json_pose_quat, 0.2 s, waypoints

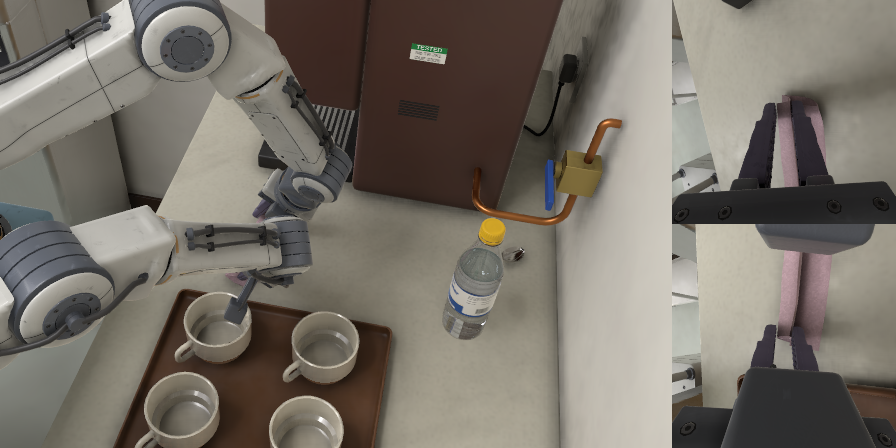R 560 373 26, -39 43 -81, 87 -11 -48, 16. L 576 490 25, -41 36 -83, 87 -12 -48, 16. Camera 787 -284 893, -8 67 -74, 98 19 6
{"right": {"position": [0.560, 0.373, 0.026], "rotation": [0.306, -0.745, -0.592, 0.021], "gripper": 0.016}, "left": {"position": [0.576, 0.490, 0.025], "rotation": [0.283, -0.745, -0.601, 0.049], "gripper": 0.016}}

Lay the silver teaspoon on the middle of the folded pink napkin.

{"right": {"position": [0.566, 0.373, 0.031], "rotation": [0.233, -0.748, -0.619, -0.045], "gripper": 0.019}, "left": {"position": [0.581, 0.490, 0.031], "rotation": [0.210, -0.750, -0.627, -0.022], "gripper": 0.019}}
